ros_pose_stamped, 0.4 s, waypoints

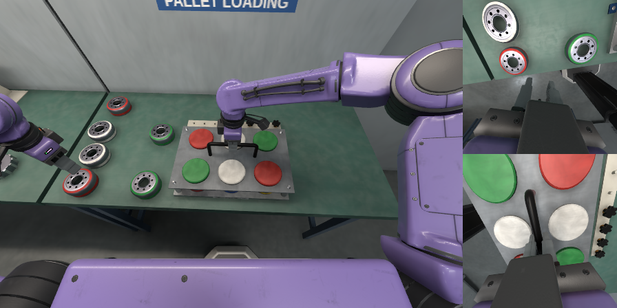R 476 -4 144, 0 0 -100, 100 -4 0, 14. L 370 470 192, 0 0 -100, -38 -92 0, 32. Base. Head 0 57. Camera 122 1 646, 54 0 -84, 0 -100 0
right_pose: {position: {x: 0.4763, y: -0.0045, z: 0.1437}, orientation: {x: 0.721, y: 0.693, z: -0.002, w: 0.000}}
right_gripper: {position: 0.0137}
left_pose: {position: {x: 0.3702, y: 0.4700, z: 0.1915}, orientation: {x: -0.981, y: 0.196, z: 0.000, w: 0.000}}
left_gripper: {position: 0.0315}
base: {forward: 0.0000, left: 0.0000, turn_left: 0.000}
head: {pan: 0.001, tilt: 0.999}

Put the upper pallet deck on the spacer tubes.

right_pose: {position: {x: 0.4755, y: -0.0053, z: 0.1416}, orientation: {x: 0.724, y: 0.690, z: 0.001, w: 0.000}}
right_gripper: {position: 0.0386}
left_pose: {position: {x: 0.3801, y: 0.4403, z: 0.1937}, orientation: {x: -0.981, y: 0.196, z: 0.000, w: -0.001}}
base: {forward: -0.0002, left: 0.0000, turn_left: 0.000}
